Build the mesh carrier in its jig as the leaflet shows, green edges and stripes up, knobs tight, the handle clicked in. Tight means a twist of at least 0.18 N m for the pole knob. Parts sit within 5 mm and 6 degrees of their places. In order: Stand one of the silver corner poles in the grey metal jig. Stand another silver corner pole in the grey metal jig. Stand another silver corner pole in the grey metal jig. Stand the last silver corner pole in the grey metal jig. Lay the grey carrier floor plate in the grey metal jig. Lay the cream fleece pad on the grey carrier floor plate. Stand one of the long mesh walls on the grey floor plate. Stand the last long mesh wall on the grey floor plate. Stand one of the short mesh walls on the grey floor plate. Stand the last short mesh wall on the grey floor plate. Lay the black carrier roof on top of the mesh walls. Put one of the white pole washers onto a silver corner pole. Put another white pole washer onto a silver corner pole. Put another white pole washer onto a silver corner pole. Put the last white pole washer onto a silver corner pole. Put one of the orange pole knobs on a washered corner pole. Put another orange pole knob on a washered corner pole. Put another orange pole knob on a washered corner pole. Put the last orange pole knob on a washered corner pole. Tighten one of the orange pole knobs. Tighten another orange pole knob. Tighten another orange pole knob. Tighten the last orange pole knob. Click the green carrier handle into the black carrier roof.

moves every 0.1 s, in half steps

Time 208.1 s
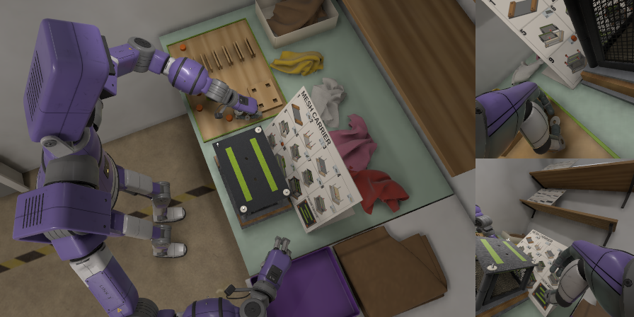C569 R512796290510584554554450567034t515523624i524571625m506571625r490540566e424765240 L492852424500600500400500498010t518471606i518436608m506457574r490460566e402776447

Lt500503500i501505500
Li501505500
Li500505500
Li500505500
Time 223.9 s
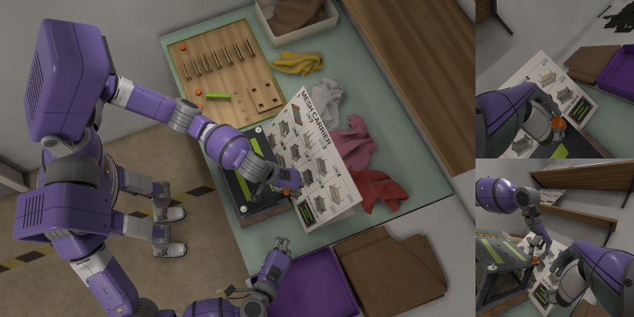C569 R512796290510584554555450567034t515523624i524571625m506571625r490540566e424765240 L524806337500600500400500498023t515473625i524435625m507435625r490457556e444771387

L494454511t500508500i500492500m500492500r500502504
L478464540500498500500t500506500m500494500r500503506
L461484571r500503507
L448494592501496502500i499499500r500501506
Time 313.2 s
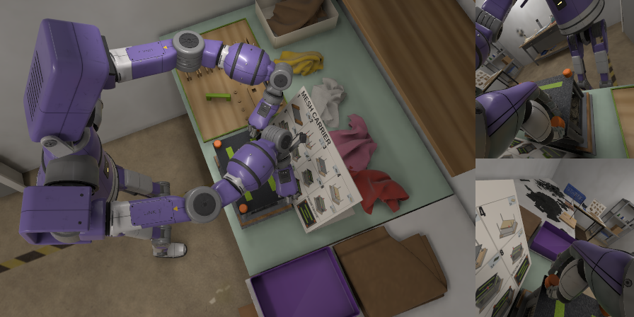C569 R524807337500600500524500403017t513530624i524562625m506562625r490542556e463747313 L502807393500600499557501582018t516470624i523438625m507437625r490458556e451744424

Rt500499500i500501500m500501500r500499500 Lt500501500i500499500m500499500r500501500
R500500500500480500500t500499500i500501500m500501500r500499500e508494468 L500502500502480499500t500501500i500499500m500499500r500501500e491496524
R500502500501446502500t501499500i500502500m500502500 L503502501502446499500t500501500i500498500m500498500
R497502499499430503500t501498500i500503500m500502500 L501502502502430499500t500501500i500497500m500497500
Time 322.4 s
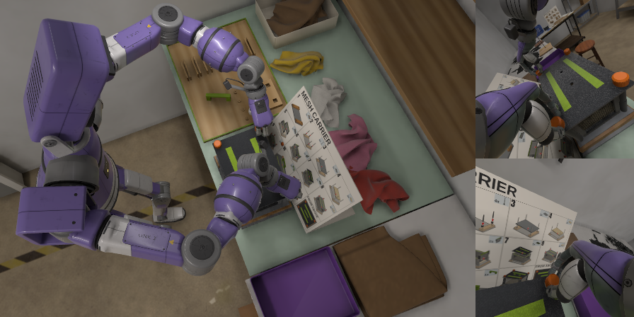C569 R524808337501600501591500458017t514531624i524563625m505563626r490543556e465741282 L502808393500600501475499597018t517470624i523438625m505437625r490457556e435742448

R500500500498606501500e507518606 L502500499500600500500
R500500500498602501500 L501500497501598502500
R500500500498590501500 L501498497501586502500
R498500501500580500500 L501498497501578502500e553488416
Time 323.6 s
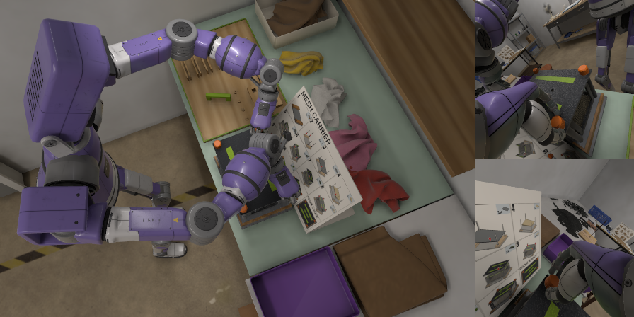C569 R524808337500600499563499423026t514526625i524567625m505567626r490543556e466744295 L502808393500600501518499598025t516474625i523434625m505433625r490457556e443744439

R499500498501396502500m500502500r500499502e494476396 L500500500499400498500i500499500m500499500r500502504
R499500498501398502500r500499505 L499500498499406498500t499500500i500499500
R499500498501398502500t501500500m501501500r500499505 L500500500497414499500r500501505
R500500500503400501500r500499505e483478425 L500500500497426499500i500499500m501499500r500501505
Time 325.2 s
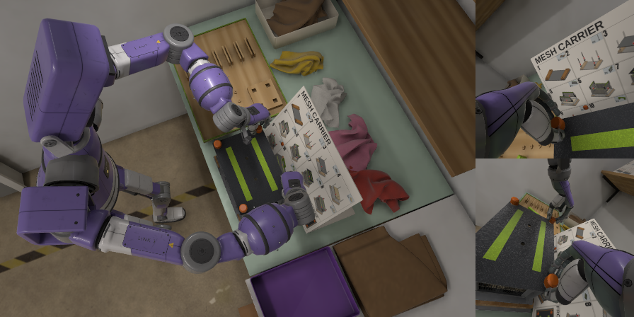C569 R523808337500600500494500600025t515527625i524566625m506568625r490540566e464743281 L502808393501600499427500432024t515473625i523433625m506434625r490460566e440752438

R500500500498488501500t500505500i500495500m500496500 L498502501t500499499i500504500m500505500
Rt500500499i499500500m500496500 Lt500500499i500505500m500501500
Rm500498500 Lt501490497i500503499m500504498
Rt500509498i499496499m500498499 Lt502480495i499505498m499506497r500500497
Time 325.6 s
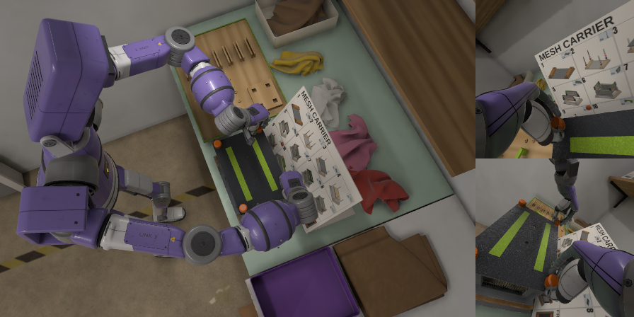C569 R523808337500600500489500599021t515528624i524564626m506564625r490540566e465743284 L502808393501600500431500428021t515473624i524437626m507436625r490460566e441752437

R499500498500504500500t501516496i499492498m500496498r500500497 L499500498501502502500t502477494i499506498m499508497
R501500497499532498500t501514497i500494498m500497498 L500500500500530500500t502482495m499508497r500500497
R501500497499568498500t501514497i499492498m500494498r500500497 L501500502500568500500t502483495r500500497e470476552
R500500500500582500500t502516495i499491497m500493497r500500497 L501500502500588500500t501482494i499508497m500509496
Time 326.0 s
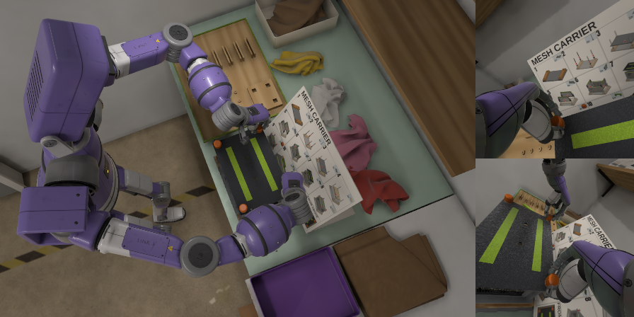C569 R524808336501600499505501600018t514531624i524563625m506565625r490540563e463742275 L502808393500600500420500440018t516469624i524436625m506437625r490460562e438750441

R498500501502578499500t503518494i498490497m500491496 L500500500500594500500t500479493i498509497r500500497
R500500500502570499500t504521493i498489497m499490496r500500497 L500500500498594501500t500477492i498510497m500510496r500499497e459466552
R500500500502564499500t504522492i498488496m499489496r500501497 L500500500498596501500i498510497
R498500501500562500500 L500500500498594501500r500499497
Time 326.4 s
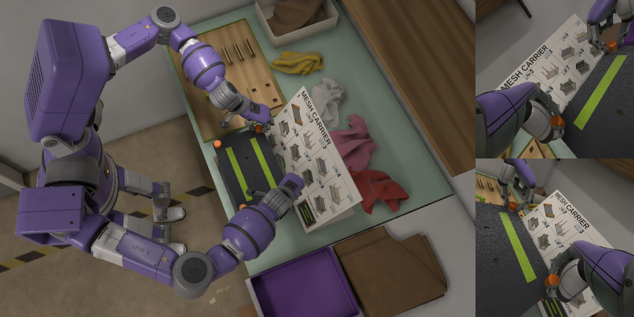C569 R523808336500600499562501578017t514531624i524563625m506564625r490541559e462735266 L502808393499600501401499514017t516469624i523436625m505437625r490459558e430743452

R498500501501566502500m500490496r500501497e499496498 L500500500498586501500r500499498
R501500502500572500500 L501500502497578499500e505464507
R502500499499582498500 L501500502497568499500
R502500499501592497500t504522492r500501499 L503500501500564500500
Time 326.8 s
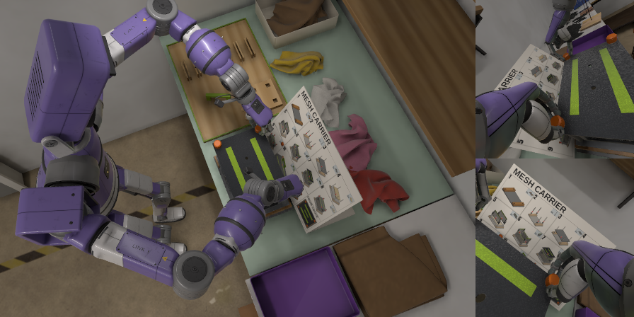C569 R523808337500600499594501535017t514532624i525563625m506564625r490542557e462736267 L502808393500600501425499566017t516469624i523436625m505437625r490458556e430737454

R503500501501596497500e514520553 L502500499500566500500
R503500501500598500500 L500500500498572501500
R503500501498602501500 L500500500498582501500t499478492r500499499
R500500500498606501500e515518596 L500500500500594500500
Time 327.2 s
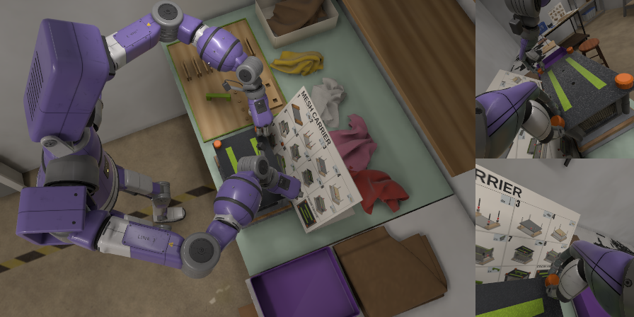C569 R524808337500600500593500464017t515531624i525563625m506564625r490543556e465741281 L502808393500600500471500596017t516469624i523436625m505437625r490458556e435740449

R500500500498606501500 L502500499500598500500
R500500500498606501500e505508611 L502500499500600500500
R499498498498598501500 L499498498500594500500
R499498498498586501500t505522492i497488496 L500498500503584501500
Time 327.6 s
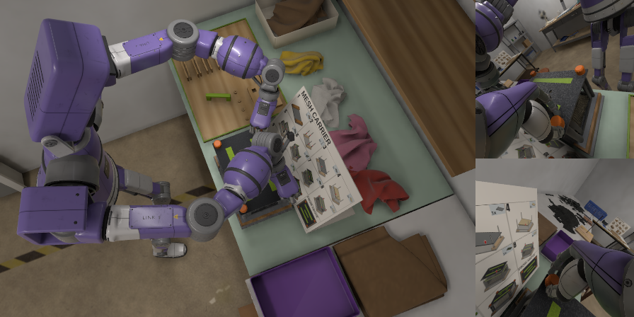C569 R524808337500600500543500409017t515531624i525563625m506564625r490543556e466743303 L502808393500600499540501592017t515469624i523436625m505437625r490457555e447743433

R499498498498572501500t503515496i498492498m500494498 L500498500503570501500t499485496i499507498m500507498
R497500499499542498500t501504499i500498499m500499499 L499500498503542501500t500497499i500502499m500502499
R497500499499508498500t499500500i501500500m500501500 L499500498504510500500t500501500i500499500m500499500
R499500498500470500500t499499500i500501500m500502500 L500502500504472498500t500501500i500498500m500498500e489494529
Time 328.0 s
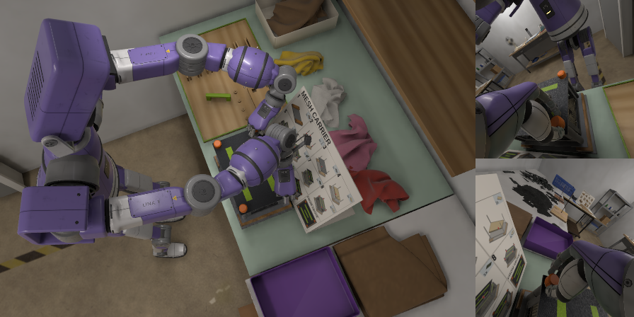C569 R524808337500600500510500401019t515530625i525564625m506565625r490543556e464744315 L502808393499600500567501574020t516471625i523436625m505436625r490457555e453743422

R501500497500440500500t500498500i500502500m500502500 L502502499502442499500t500501500i500497500m500497500
R500500500500422500500t500498500i500503500m500503500e514490402 L500500500500426500500t500501500i500497500m500497500
R498502501500410500500t500498499i500503500m500503500 L498502501500414500500t500503500i500497500m500497500
R497500499500400500500t499498499m500501500 L499500503500402500500t500502499i500499500m500499500e437492591
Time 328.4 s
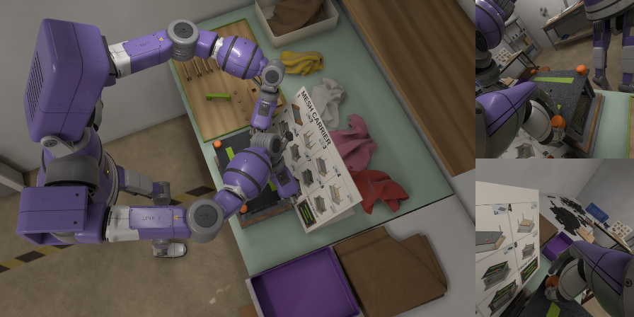C569 R524808337501600500560499420025t515527625i525567626m506568625r490543556e466742296 L502808393499600501522499598025t515473625i523432625m505433625r490457555e444743438

R499498498501394502500 L499498503499398498500r500500501
R498500501501394502500m500499500e489476404 L498498501499404498500t500501500r500502505
R498500501500398500500t500499500i500501500r500499502 L500500500499416498500m501500500r500503506
R498500501501402502500i499501500r500499505 L500500500499426498500r500503507
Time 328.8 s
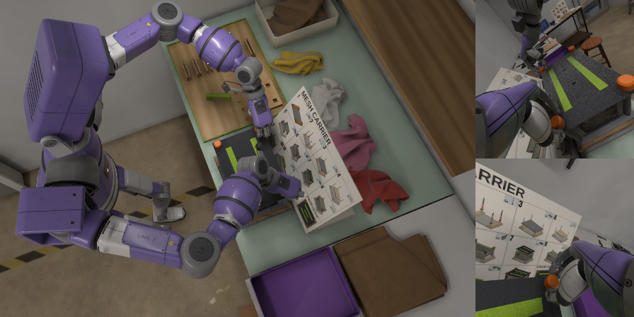C569 R523808337500600499599499485027t514526624i525567626m506568625r490542556e464738276 L502808393499600501453499588028t515475624i523432625m506432625r490459560e433738451

R500500500501400502500m500501501r500497506e484478437 L499500498499432498500r500501505
R500500500503400501500r500498506 L499498498499434498500m500499500r500500504
R499500498503412501500m500501500r500499505 L499500498498430501500e487514506
R502498499502426499500e499472492 L500500500500424500500
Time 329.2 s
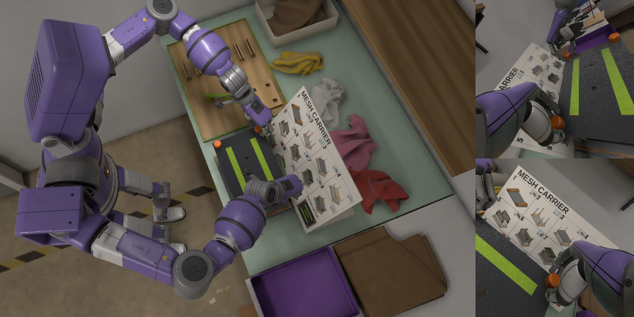C569 R523808337499600499585501553028t514525624i524568626m506568626r490540564e462734266 L501808393499600500416499554028t515475625i523432625m506432625r490460565e429737454

R504496500502436499500 L503500501499418498500r500500501
R504500500502442499500r500500501 L503500501501412497500
R504498500502440499500e496546506 L503500501502408499500
R502500499500434500500 L502500499502408499500
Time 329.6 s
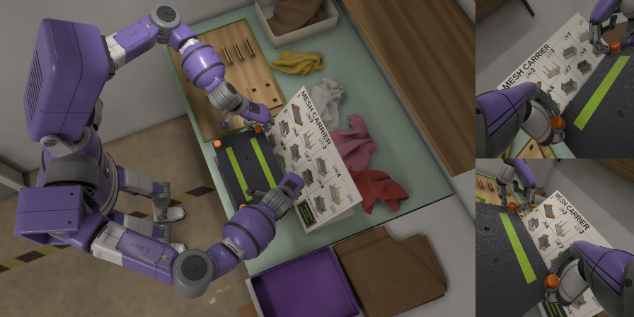C569 R523808337500600499557500582028t514525624i524568626m506569625r490540565e462736267 L501808393500600500400500502028t515475625i523432625m506431625r490460566e432744450

R500502500500424500500e502560540 L500500500502408499500
R502500499500414500500 L500500500501404502500e551522437
R497502499500422500500t501504501i500494500m500495500 L500500500501418502500t500494500i500504500m500505500
R499498503500454500500 L500500500503454501500
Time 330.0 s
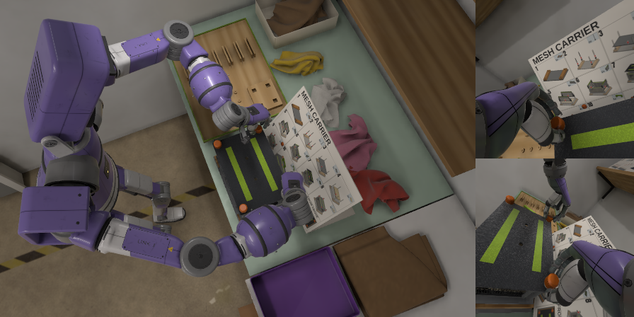C569 R523808336500600500497500600027t515526624i524567626m506568625r490540566e464744280 L502808393500600499425500433027t515474625i523433625m506432625r490460566e441749439

R499502503500482500500i500494500 L498502501503482501500t500494500i500504500m500505500
R500500500t500505500i500494500m500495500 Lt500500499i500504500
Rt500501499i500499499m500495500 Li500502500m500500499
Rt500503499i499498499m501500500 Lt501490497i500503499m500504498r500500499
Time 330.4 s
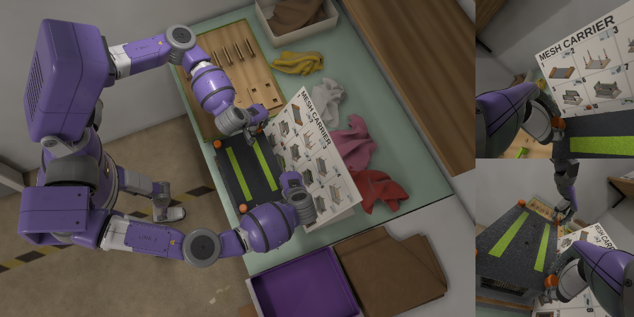C569 R523808337500600501489499599020t515528625i524562626m506563626r490540566e465745283 L502808393500600500431500428021t515472624i524437625m506436626r490460566e442750437

Rt501511497i499495498m500498498r500500499 Lt502480495i499505498m500508497r500500497
R502500499497518499500t502519495i498491498m500495497r500500497 L499500498500518500500t502477493i499507497m500510496e495488513
R502500499497554499500t502519495m499493497 L499500498500558500500t501480494i498508497r500500497
R499500498500580500500i498490497m500492497r500500497 L500500500500586500500t501480493i498510497m499511496r500500497
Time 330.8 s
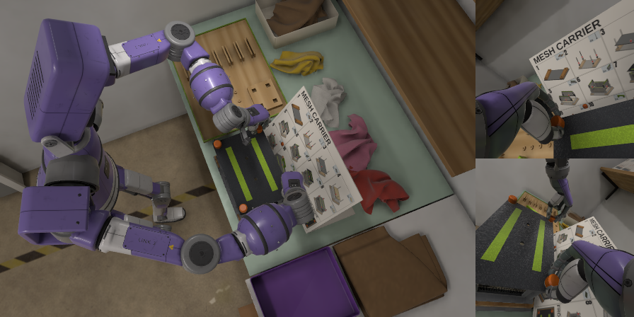C569 R524808337501600499500501600018t515530624i524562626m506563625r490540564e463744277 L502808392500600500423500436018t516469624i524436625m506436625r490460563e440748440

R497500499502580499500t502519494i498488496m500491496r500500497 L500500500500594500500t501478492e454468561
R498500501502572499500t503521493i498487496m500490496 L500500500498594501500i499510497r500500497
R500500500502568499500t503523492m499489496r500501497 L501500502498596501500r500499497
R500500500502568499500r500501497 L498500501498600501500
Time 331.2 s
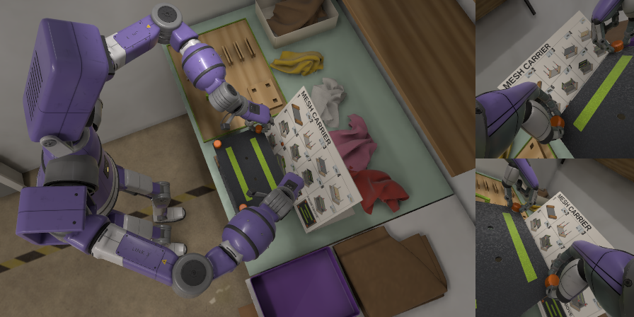C569 R523808337500600499559501580017t514530624i524562626m506563625r490540560e460739266 L502808393500600501400499509017t516469624i524436625m505437625r490460559e431742452

R497500499500572500500e496506491 L497500499498594501500
R500500500500578500500r500501498 L500500500498582501500r500499498e505460507
R502500499500590500500 L503500501498572501500
R503500501500598500500 L503500501498566501500
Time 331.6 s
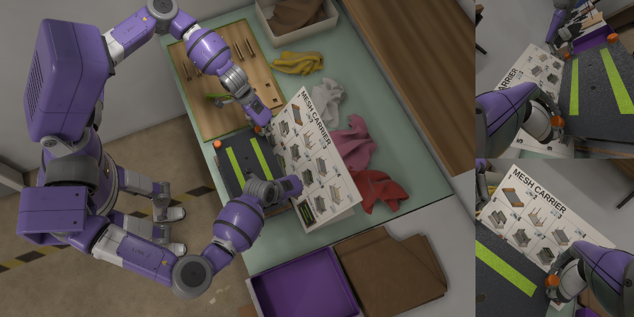C569 R523808337500600499594500535017t514530624i524562626m506563625r490542557e460741266 L501808393499600501425499566017t516469624i524437625m505437625r490458557e431734454

R503500501500600500500t504523492i498487495r500501499 L502500499500568500500r500499499
R502500499499596498500 L502500499500570500500
R501500497499602498500e519516583 L501500497498582501500
R500500500498604501500 L499500498498594501500
